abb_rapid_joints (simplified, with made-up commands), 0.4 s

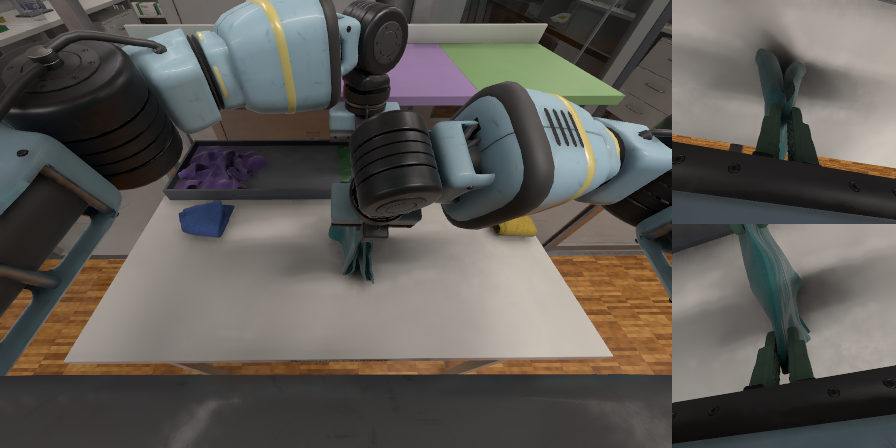R joints 114 23 -83 124 69 -100 99, 434 -50 1010, 42 0 -91, -2 -100 -1, 10. L joints 125 -3 -94 58 104 -93 59, 548 -46 1031, -5 0 -100, -2 -100 0, 9. Torso joints 430. Base. Head 0 52. Camera 177 0 1333, 62 0 -78, 0 -100 0
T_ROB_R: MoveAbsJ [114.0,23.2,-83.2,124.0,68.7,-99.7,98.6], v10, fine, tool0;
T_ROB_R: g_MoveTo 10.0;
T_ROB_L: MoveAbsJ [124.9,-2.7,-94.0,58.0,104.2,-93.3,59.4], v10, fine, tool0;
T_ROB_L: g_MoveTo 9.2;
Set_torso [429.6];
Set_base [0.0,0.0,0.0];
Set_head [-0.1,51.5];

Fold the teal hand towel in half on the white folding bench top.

T_ROB_R: MoveAbsJ [114.7,23.8,-81.9,124.3,70.0,-100.3,98.7], v30, fine, tool0;
T_ROB_R: g_MoveTo 5.1;
T_ROB_L: MoveAbsJ [125.4,-3.6,-93.4,56.5,104.4,-94.3,58.4], v30, fine, tool0;
T_ROB_L: g_MoveTo 4.5;
Set_base [0.2,0.0,0.0];
Set_head [0.0,51.4];
